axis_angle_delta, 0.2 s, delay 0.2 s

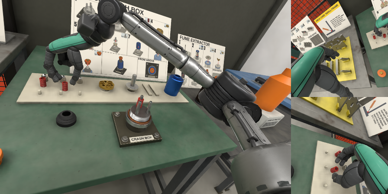R 640 -156 48, 0 0 -100, 68 74 0, 26, tips 15 26 124, 23 68 125, 6 68 125, -10 40 66, -22 39 60. L 469 83 285, 0 0 -100, -100 0 0, 96, tips 15 12 123, 21 -106 124, 4 -106 125, -13 -107 122, -28 -104 102. Base. Head -42 14. Camera 255 -62 267, 56 -65 -51, -61 -74 27

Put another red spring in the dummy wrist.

right position: 0.3 -0.2 -0.8; gripper: 2.6; thumb: 0.0 -0.1 0.0; index: 0.0 0.0 0.0; middle: 0.0 0.0 0.0; ring: 0.0 0.1 -0.1; little: 0.0 0.0 0.0
left position: 0.0 0.0 0.0
base: 0.0 0.0 0.0
